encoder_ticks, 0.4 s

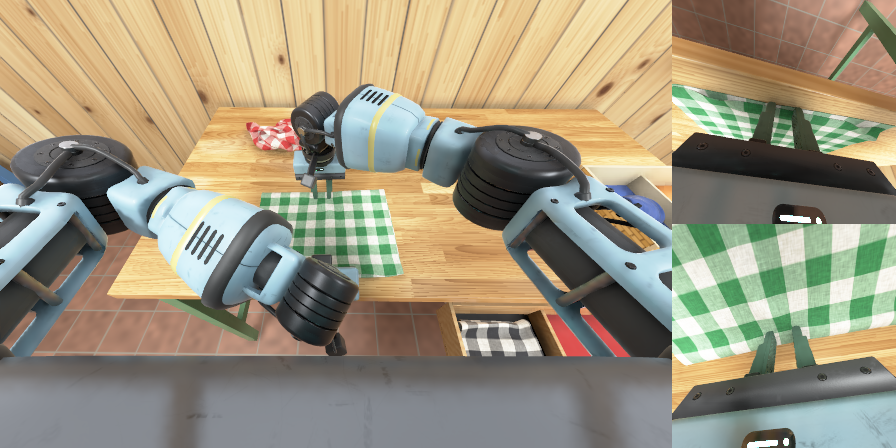R joints 116 -3 -95 53 -93 82 -125, 603 37 814, 4 0 -100, -4 100 0, 24. L joints 115 13 -104 131 -129 98 -59, 377 24 815, 48 2 -88, -3 100 1, 24. Torso joints 356. Base. Head 0 55. Camera 203 0 1246, 57 0 -82, 0 -100 0
3366,2011,972,2655,986,2983,625,24,3352,2196,867,3536,581,3162,1374,24,356,0,0,2048,2049,2674

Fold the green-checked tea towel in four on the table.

3362,2010,970,2653,984,2980,624,20,3351,2197,864,3536,576,3160,1375,21,355,0,0,2048,2049,2674
